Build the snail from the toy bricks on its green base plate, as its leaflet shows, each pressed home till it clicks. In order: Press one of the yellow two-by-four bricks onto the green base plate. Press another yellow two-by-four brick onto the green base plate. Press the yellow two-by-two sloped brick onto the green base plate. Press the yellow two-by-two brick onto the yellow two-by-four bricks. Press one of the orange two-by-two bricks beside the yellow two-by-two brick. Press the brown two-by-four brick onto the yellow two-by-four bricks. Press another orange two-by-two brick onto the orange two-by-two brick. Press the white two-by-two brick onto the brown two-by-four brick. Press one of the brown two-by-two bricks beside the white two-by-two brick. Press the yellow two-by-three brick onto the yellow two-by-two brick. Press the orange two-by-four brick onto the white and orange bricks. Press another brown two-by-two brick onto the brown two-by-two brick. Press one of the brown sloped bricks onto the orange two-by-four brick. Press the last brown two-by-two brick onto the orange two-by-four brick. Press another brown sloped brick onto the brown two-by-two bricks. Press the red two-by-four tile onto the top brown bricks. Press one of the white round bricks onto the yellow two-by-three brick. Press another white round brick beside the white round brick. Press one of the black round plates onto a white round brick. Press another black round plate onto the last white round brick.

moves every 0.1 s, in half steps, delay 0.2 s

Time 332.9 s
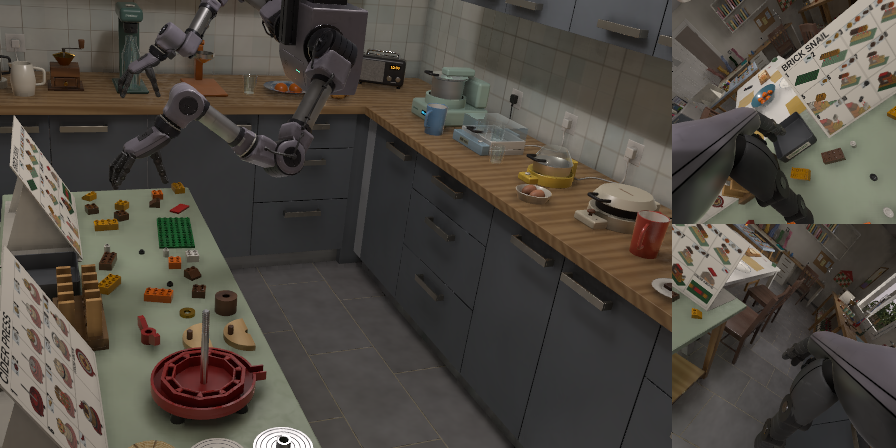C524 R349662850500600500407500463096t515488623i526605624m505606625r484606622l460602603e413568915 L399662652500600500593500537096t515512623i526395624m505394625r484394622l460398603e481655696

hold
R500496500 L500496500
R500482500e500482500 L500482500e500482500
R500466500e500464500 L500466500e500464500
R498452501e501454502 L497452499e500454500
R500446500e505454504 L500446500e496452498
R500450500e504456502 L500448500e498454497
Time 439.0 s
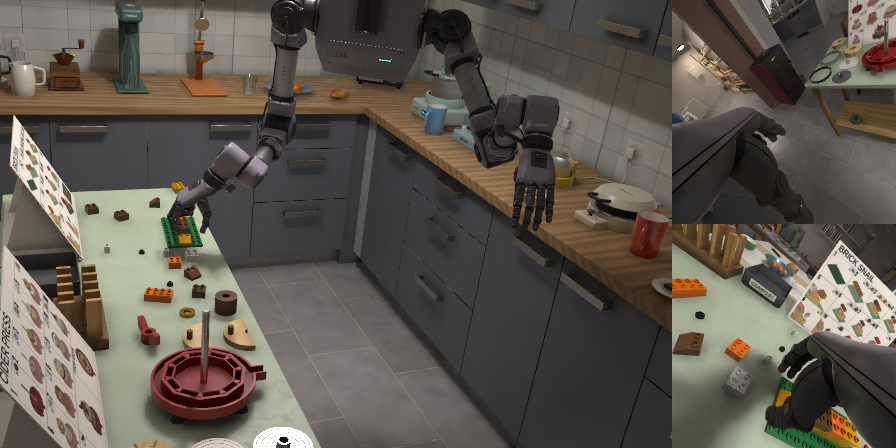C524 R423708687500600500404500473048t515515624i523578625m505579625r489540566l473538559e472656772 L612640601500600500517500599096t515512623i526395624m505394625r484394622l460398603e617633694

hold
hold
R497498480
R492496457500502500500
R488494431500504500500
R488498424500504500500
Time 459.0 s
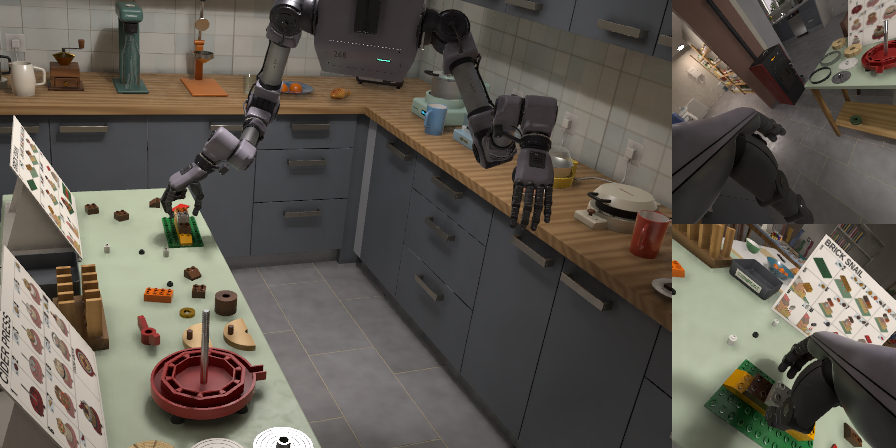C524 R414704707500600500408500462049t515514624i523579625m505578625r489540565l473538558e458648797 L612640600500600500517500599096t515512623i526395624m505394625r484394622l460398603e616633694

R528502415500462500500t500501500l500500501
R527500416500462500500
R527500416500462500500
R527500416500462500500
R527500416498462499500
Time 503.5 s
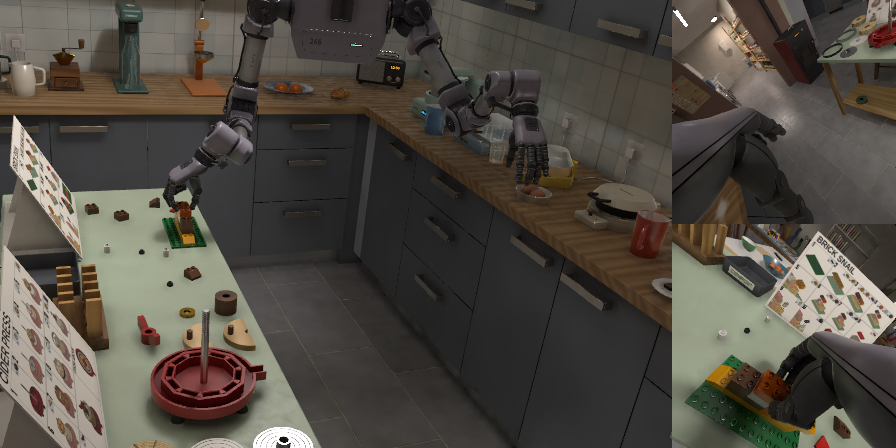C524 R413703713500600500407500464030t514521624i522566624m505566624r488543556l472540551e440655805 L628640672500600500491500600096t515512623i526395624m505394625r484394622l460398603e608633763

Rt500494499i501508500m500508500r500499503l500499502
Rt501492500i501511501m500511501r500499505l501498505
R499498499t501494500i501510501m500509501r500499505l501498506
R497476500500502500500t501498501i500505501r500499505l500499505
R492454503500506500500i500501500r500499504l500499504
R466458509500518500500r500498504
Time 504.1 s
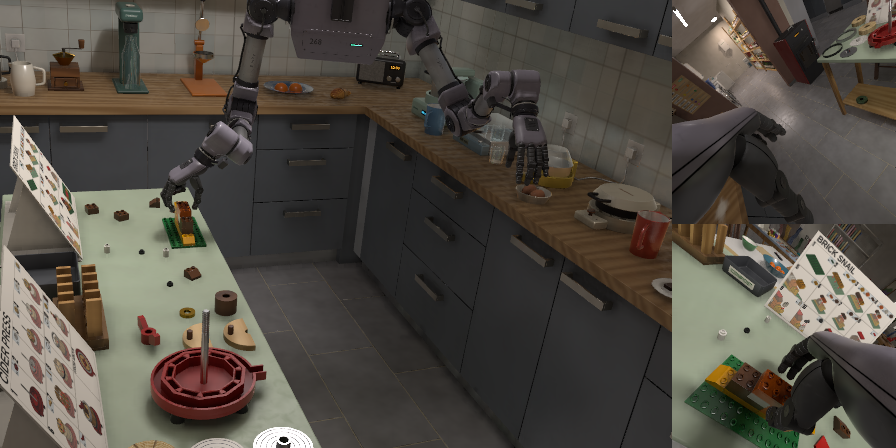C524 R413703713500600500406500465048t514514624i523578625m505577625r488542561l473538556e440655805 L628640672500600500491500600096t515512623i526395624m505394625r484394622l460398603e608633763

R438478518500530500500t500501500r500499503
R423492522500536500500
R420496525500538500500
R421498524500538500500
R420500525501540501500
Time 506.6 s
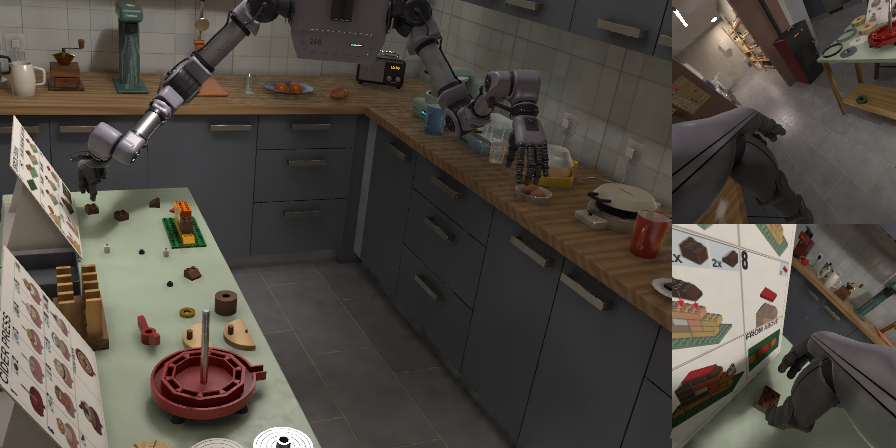C524 R340709735500600500442500582048t515515624i523578625m505578625r489540566l473537559e398634781 L628640672500600500491500600096t515512623i526395624m505394625r484394622l460398603e608633763

R503522500t500501500i500499500m500499500
R506542500501498499500t500504500i500498500
R508552500t501513498i500494499m500494499r500500498l500501499
R503542500t500501500i500499500m500500501r500499500l500501500
R500528500t500498500m500500501
R500512500m500502501r500500501l500500501
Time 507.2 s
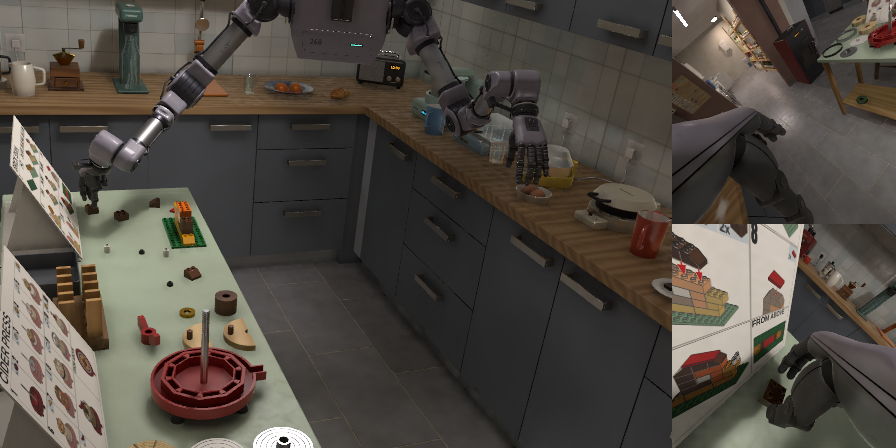C524 R341716735501600500441500581042t515519624i523576625m505576625r489540566l473537559e402637776 L628640672500600500491500600096t515512623i526395624m505394625r484394622l460398603e608633763

hold
R500500500
hold
hold
R500502500t500504500i500497500m500496499
Rt500505500i500495500m500494499
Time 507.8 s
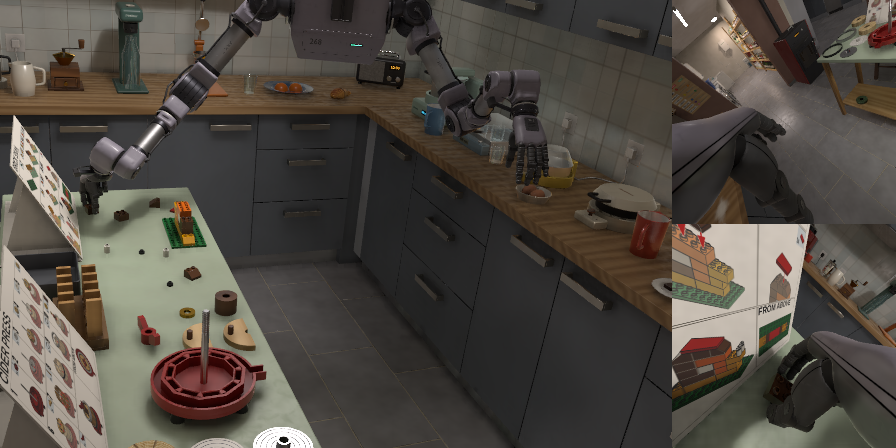C524 R341719735500600500441500581044t515517624i523576625m505576626r489540566l473538560e404638773 L628640672500600500491500600096t515512623i526395624m505394625r484394622l460398603e608633763

R500502500m500495500
Rt500504500i500495500m500496500
Rt500503500i500495500m500496500
Rt500503500i500495500m500495500
Rt500503500i500495500m500495500
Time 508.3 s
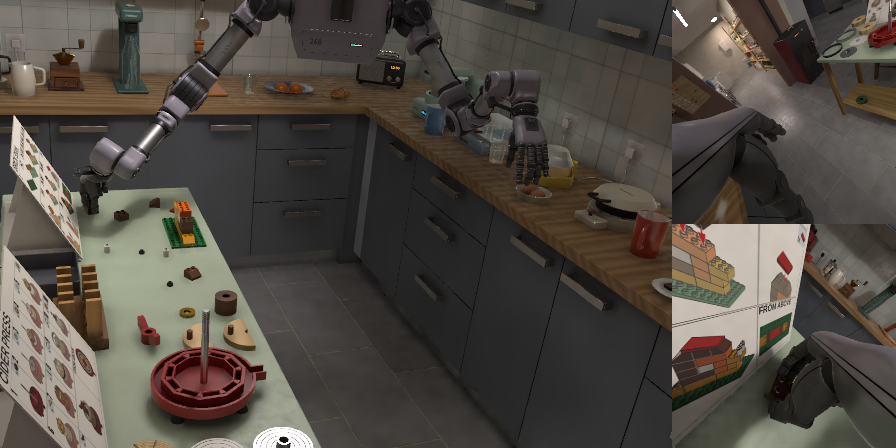C524 R341720735500600500441500581032t515523624i523570625m505570625r489540566l473538560e404638772 L628640672500600500491500600096t515512623i526395624m505394625r484394622l460398603e608633763

Rt500499500i500499500m500501500
R500496500499498501500t501515496i499493498m500494497r500500499l500500499
R499472499499494501500t503531489i499486495m500487494r500500497l500500497
R500444497500488500500t505541483i498480493m500481492
R510424493500478500500r500500497
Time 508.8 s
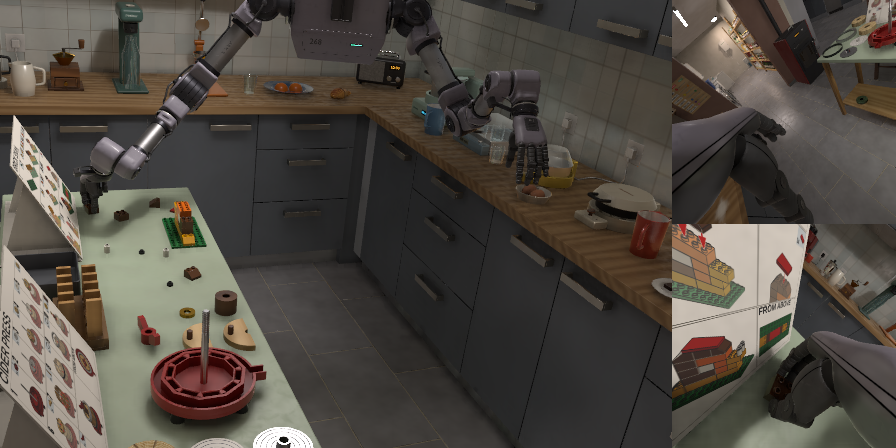C524 R341719735500600500441500580027t515524624i522566625m505567625r489540565l473538559e404638773 L628640672500600500491500600096t515512623i526395624m505394625r484394622l460398603e608633763

R527420487501468499500i498479493m500481492r500500497l500500498
R546426481501462499500i498479492l500500498
R562440474500462497500r500500497l500500498
R577454469500462497500r500501497l500500498
R586468466501464499500
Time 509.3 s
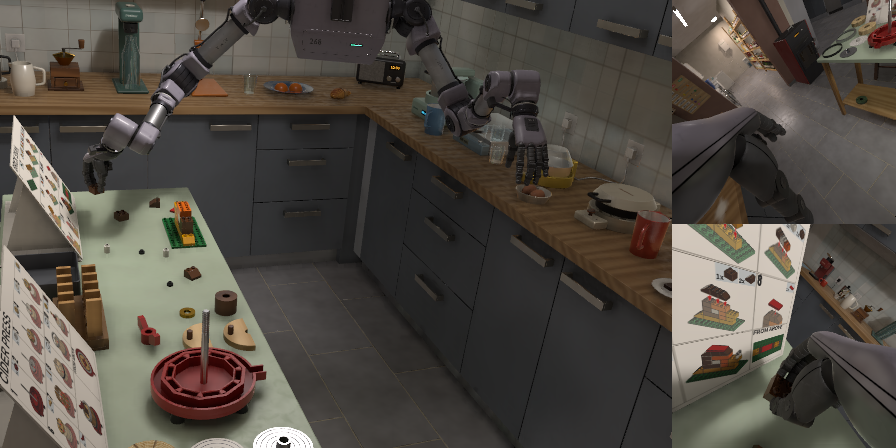C524 R348700732499600500423499563025t514526624i522566625m505566625r489540561l473538555e394633790 L628640672500600500491500600096t515512623i526395624m505394625r484394622l460398603e608633763

R587482465500464500500t506539483r500501498l500501498
R589490460499462499500
R589498460499462499500r500501498l500501498
R589502460500464500500
R590502462500464500500
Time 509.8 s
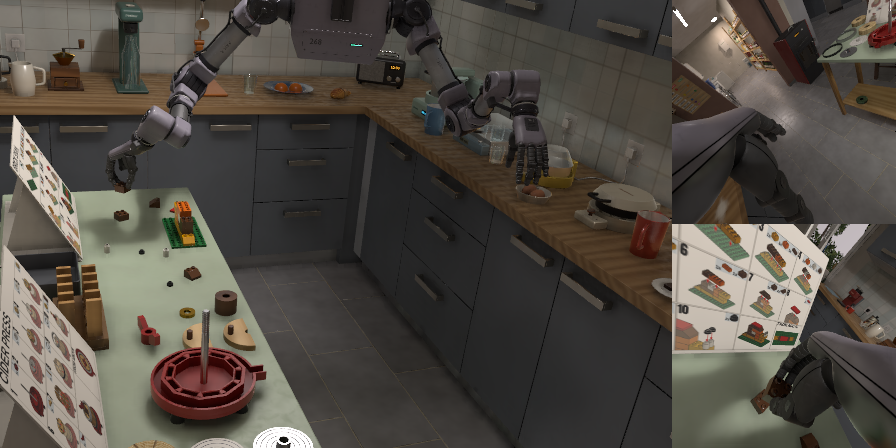C524 R369694723500600500406500534025t514526624i522566625m505566624r488541557l473539553e400638796 L628640672500600500491500600096t515512623i526395624m505394625r484394622l460398603e608633763

R587502462500464500500r500501499l500501499
R584500462500464500500
R584500462499464499500
R584498462499464499500
R584500465500464500500
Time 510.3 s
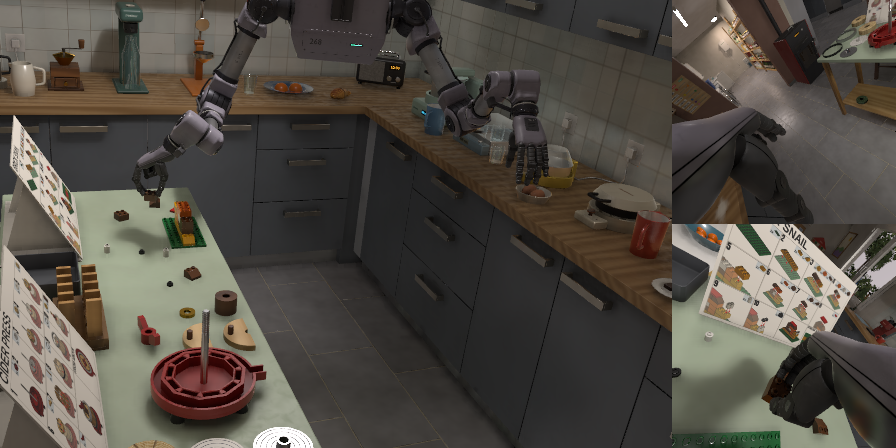C524 R392694712500600500400500502025t514526624i522566625m505566624r488543556l472540551e420650794 L628640672500600500491500600096t515512623i526395624m505394625r484394622l460398603e608633763

R584500465500464500500
R579502468500468500500
R560506475499476499500
R541510481499484499500
R521512490500490500500
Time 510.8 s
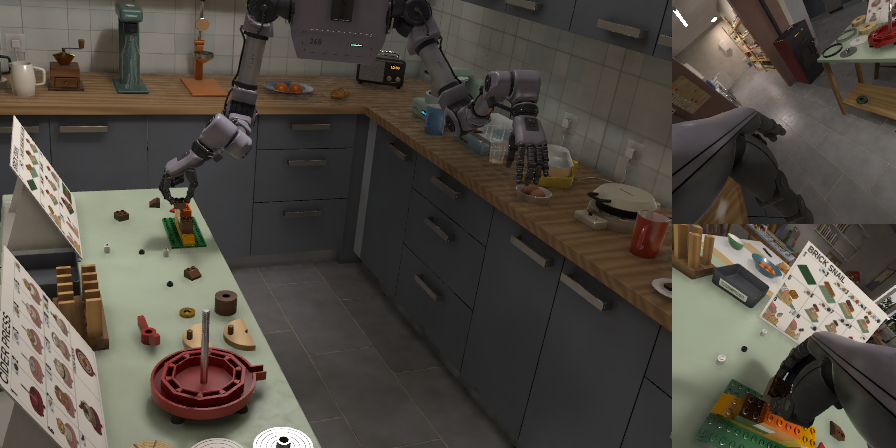C524 R413694703500600500404500472025t514526624i522566625m505566624r488543555l472540551e441656792 L628640672500600500491500600096t515512623i526395624m505394625r484394622l460398603e608633763

R506510497
R500508500
R499504501499500499500
R500502500
hold
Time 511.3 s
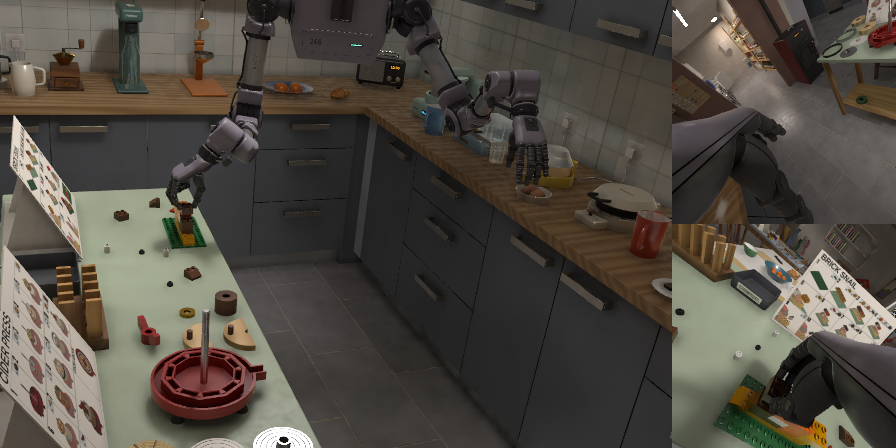C524 R417697701500600500406500466025t514526624i522566625m505566624r488543555l472540551e446656792 L628640672500600500491500600096t515512623i526395624m505394625r484394622l460398603e608633763

hold
hold
R500506503
R501514504500498500500
R500520506t507540482
R500520503
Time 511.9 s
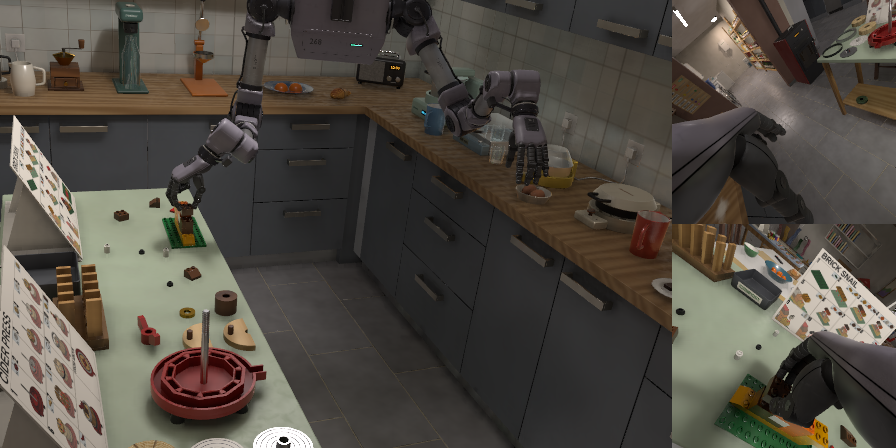C524 R417697702500600500406500466025t514526624i522566625m505566624r488543555l472540551e446656792 L628640672500600500491500600096t515512623i526395624m505394625r484394622l460398603e608633763

R499516501
R501512501
hold
R501504501
hold
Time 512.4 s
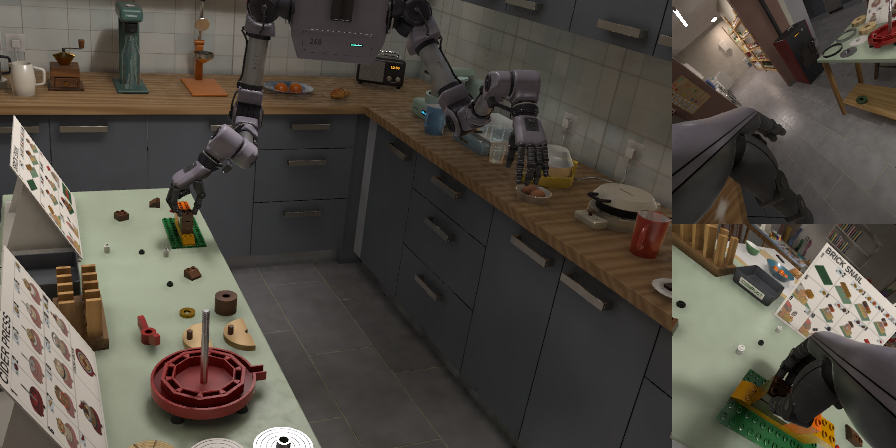C524 R417702702500600500406500465025t515526624i522566625m505566624r488543555l472540551e446657793 L628640672500600500491500600096t515512623i526395624m505394625r484394622l460398603e608633763

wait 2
R501498501
R501494501
hold
R500498497
R500504497
R500506500
